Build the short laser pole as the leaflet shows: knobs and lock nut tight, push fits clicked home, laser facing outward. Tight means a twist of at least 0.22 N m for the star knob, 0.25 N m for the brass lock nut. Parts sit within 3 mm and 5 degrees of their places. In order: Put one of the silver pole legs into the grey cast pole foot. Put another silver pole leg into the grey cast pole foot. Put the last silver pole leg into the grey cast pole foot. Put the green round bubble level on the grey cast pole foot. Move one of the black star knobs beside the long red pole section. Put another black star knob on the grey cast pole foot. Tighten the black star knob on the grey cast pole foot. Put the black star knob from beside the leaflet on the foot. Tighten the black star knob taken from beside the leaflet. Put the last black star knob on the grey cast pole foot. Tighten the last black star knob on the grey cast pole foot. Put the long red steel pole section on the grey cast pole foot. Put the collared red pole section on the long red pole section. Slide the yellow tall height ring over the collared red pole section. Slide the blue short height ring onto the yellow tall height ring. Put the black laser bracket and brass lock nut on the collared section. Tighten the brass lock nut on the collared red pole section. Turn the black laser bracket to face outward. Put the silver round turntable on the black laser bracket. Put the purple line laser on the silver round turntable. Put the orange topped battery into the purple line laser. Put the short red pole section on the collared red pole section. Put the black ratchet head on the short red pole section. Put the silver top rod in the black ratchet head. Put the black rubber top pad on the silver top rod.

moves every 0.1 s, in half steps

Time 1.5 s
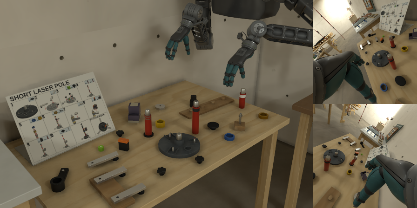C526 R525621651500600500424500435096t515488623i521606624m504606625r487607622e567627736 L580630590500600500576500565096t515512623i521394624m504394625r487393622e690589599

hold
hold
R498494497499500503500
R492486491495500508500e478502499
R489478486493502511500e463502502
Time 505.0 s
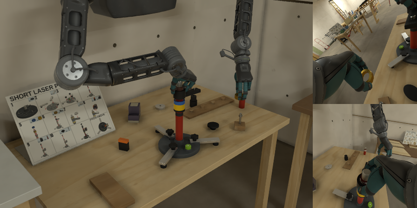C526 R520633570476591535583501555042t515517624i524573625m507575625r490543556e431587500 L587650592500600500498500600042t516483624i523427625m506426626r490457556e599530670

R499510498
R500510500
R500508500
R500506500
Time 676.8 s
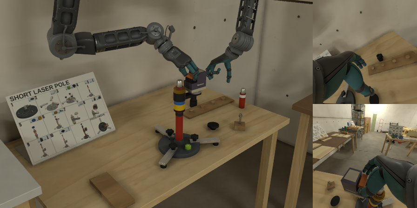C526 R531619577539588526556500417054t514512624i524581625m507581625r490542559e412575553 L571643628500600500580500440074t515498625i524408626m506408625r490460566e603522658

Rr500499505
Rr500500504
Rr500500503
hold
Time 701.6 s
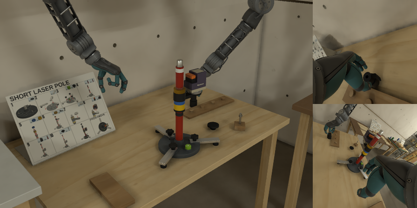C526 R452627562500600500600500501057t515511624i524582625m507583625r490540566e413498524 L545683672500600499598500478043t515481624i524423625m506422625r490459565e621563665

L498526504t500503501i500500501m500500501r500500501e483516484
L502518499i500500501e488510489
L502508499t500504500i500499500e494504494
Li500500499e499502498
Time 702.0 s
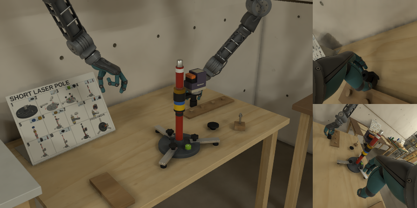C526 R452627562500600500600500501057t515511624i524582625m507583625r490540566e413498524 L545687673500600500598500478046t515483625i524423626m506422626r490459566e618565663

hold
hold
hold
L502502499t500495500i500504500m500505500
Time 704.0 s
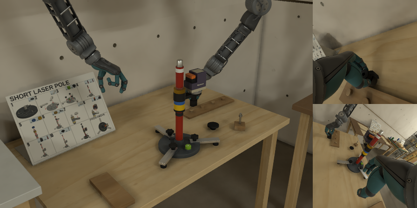C526 R452627562500600500600500501057t515511624i524582625m507583625r490540566e413498524 L546686673500600500598500478024t515473624i523434625m507434625r490459561e619564666

L500482500t501484496r500500497e508490524
L502482499t501484495r500499497e510490520
L500484500t501482494i499508498m499510496
L500490500t501480494i499509498m499511496r500499498
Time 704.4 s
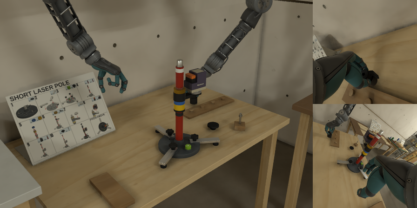C526 R452627562500600500600500501057t515511624i524582625m507583625r490540566e413498524 L546683672500600500598500478023t515472624i524434625m506434625r490458558e621562670

Lr500499498
L500498500
Lr500499499
hold
hold
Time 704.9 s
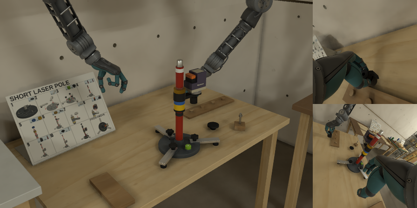C526 R452627562500600500600500501057t515511624i524582625m507583625r490540566e413498524 L546682672500600500598500478023t515472624i524435625m506434625r490457556e621562671

L500480500
L500458500
L499440494
L495428480500502500500
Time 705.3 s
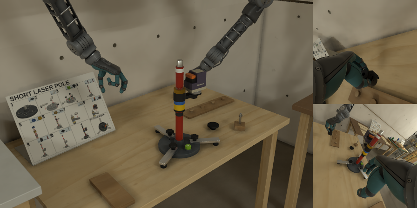C526 R452627562500600500600500501057t515511624i524582625m507583625r490540566e413498524 L545672671500600500598500478023t515472624i524435625m506434625r490457556e624557676

L491428466500504500500
L487434456500506500500
L484438451500506500500
L482440448500506500500
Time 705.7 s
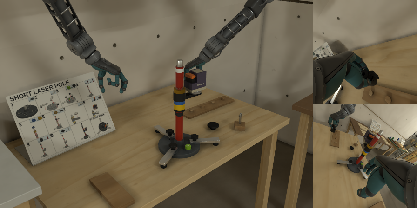C526 R452627562500600500600500501057t515511624i524582625m507583625r490540566e413498524 L542658662500600500597500474023t515472624i524435625m506434625r490457556e628552679

L482442445500506500500
L482442445500506500500
L481440446500506500500
L481440443500506500500
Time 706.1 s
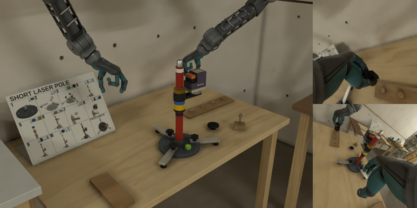C526 R452627562500600500600500501057t515511624i524582625m507583625r490540566e413498524 L539644650500600500595500469023t515472624i524435625m506434625r490457556e630552675

L481440443500506500500
L481440446502506499500
L479440447502506499500
L480440444500506500500
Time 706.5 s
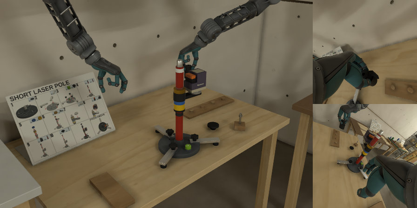C526 R452627562500600500600500501057t515511624i524582625m507583625r490540566e413498524 L534631638501600500594500465023t515472624i524435625m506434625r490457556e630554667

L481440443501508502500
L484442444501508502500
L483442442500508500500
L481442443500510500500
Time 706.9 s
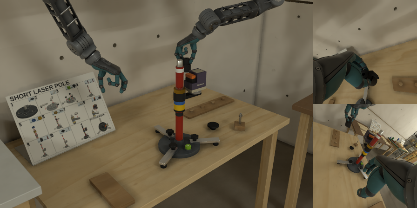C526 R452627562500600500600500501057t515511624i524582625m507583625r490540566e413498524 L531618625500600500591500459023t515472624i524435625m506434625r490457556e629556655

L480442444500510500500
L481444443500510500500
L484446444500510500500
L484446444500510500500
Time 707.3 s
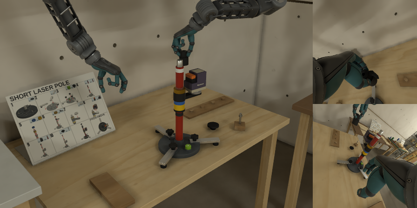C526 R452627562500600500600500501057t515511624i524582625m507583625r490540566e413498524 L527606613500600500588500452023t515472624i524435625m506434625r490457556e626558641

L482446445500510500500
L483448442500510500500
L481448439500510500500
L480446437500510500500
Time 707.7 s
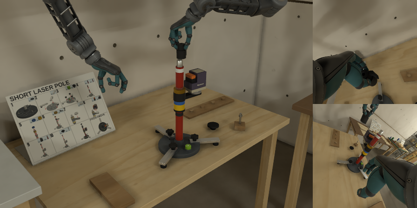C526 R452627562500600500600500501057t515511624i524582625m507583625r490540566e413498524 L523594600500600500584500445023t515472624i524435625m506434625r490457556e621556625

L481448436500510500500
L485454434500510500500
L492460430500512500500
L495466428500512500500
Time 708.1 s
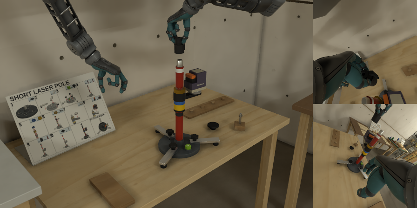C526 R452627562500600500600500501057t515511624i524582625m507583625r490540566e413498524 L520585585500600501579500438023t515472624i524435625m506434625r490457556e614553611

L497472424500512500500
L496480425500512500500
L497492438497508499500
L500502458497506499500
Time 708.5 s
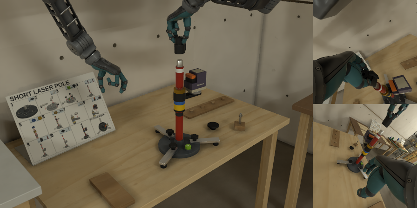C526 R452627562500600500600500501057t515511624i524582625m507583625r490540566e413498524 L520581571500600500574500433023t515472624i524435625m506434625r490457556e608548601

L501506478t500481495i499509497m500512495
hold
hold
hold
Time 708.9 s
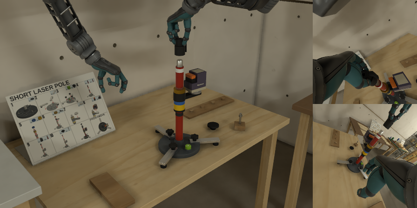C526 R452627562500600500600500501057t515511624i524582625m507583625r490540566e413498524 L520582569500600500573500432023t515473625i524436625m506435625r490457556e607547599

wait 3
L498502501
L499506503500498500500t502480494i498507498m499511496
L499510503
L499512503500498500500
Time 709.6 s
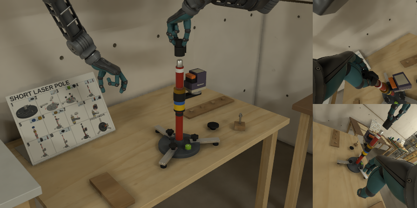C526 R452627562500600500600500501057t515511624i524582625m507583625r490540566e413498524 L519583570500600500574500432023t515473625i523436625m506435625r490457556e607548600

L499512503
L501512502498498501500
L500512500
L500510500500498500500
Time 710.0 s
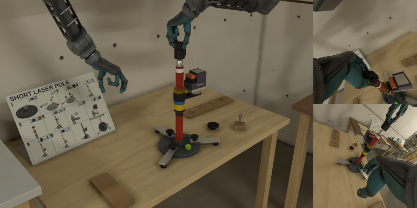C526 R452627562500600500600500501057t515511624i524582625m507583625r490540566e413498524 L519586570500600499575499433023t515473625i523436625m506435625r490457556e607549601

L500510500
L500510500
L500508500
L498508501
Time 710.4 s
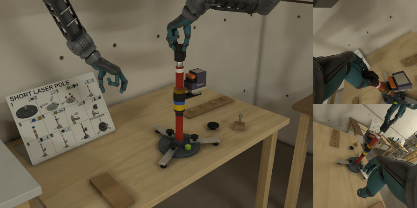C526 R452627562500600500600500501057t515511624i524582625m507583625r490540566e413498524 L519588570500600499575500434023t515473625i523436625m506435625r490457556e607550602

L501508502
L501510502
L498508501
L497508499
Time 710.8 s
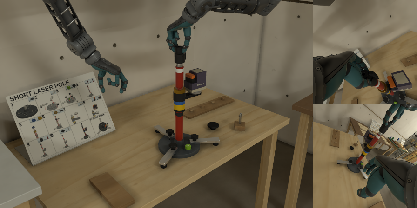C526 R452627562500600500600500501057t515511624i524582625m507583625r490540566e413498524 L519590570500600499575499434023t515473625i523435625m506435625r490457556e607550602

L499510498
L500510500
L500498500
hold
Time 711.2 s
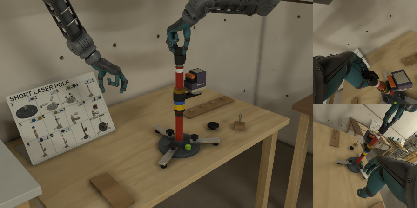C526 R452627562500600500600500501057t515511624i524582625m507583625r490540566e413498524 L519591570500600499575499434023t515473624i523435625m506435625r490457556e607551602

hold
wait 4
L500500500
L500504500
L500506500
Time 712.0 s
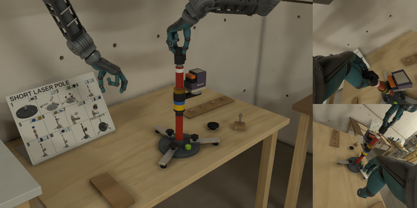C526 R452627562500600500600500501057t515511624i524582625m507583625r490540566e413498524 L519591570500600499575500434023t515473624i523435625m506435625r490457556e607551602

L500508500
L500510500
L500510500
L501510502
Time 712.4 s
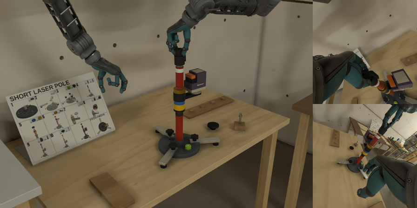C526 R452627562500600500600500501057t515511624i524582625m507583625r490540566e413498524 L519592570500600499575500434023t515473624i523435625m506435625r490457556e607551603

L501510502
hold
L502510499
L503512501
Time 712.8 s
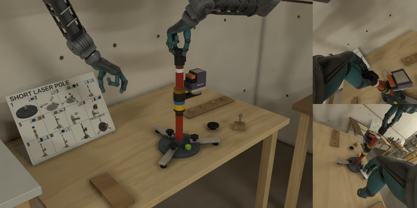C526 R452627562500600500600500501057t515511624i524582625m507583625r490540566e413498524 L519593569500600499575500434023t515473624i523436625m506435625r490457556e607551603

L501512502
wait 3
L501512502
L503514501
L503516501
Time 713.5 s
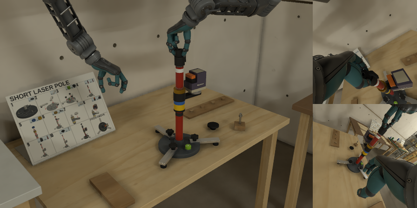C526 R452627562500600500600500501057t515511624i524582625m507583625r490540566e413498524 L519593569500600499575500434022t515473624i523436625m506435625r490457556e607551603

L501516502
L501518502t500481495m500511496
L501520502
L501518502
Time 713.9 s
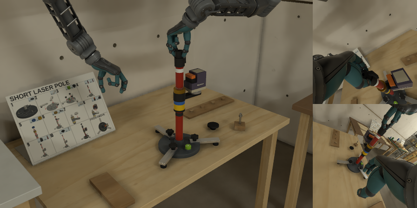C526 R452627562500600500600500501057t515511624i524582625m507583625r490540566e413498524 L519594569500600499575500434023t515473624i523436625m506435625r490457556e607552603

L501516502
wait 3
L501510502
L501508502
L501506502
L501504502
hold
L500502500
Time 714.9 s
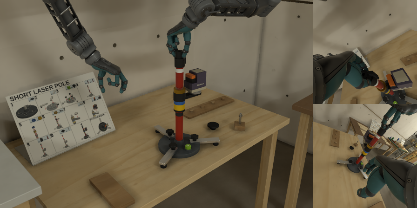C526 R452627562500600500600500501057t515511624i524582625m507583625r490540566e413498524 L519594570500600499575499434023t515473625i523436625m506435625r490457556e607552603

L500500500
L500498500
hold
hold
L498498501
L498496501
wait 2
L498498501500502500500
L500500500500506500500
L500500500500506500500
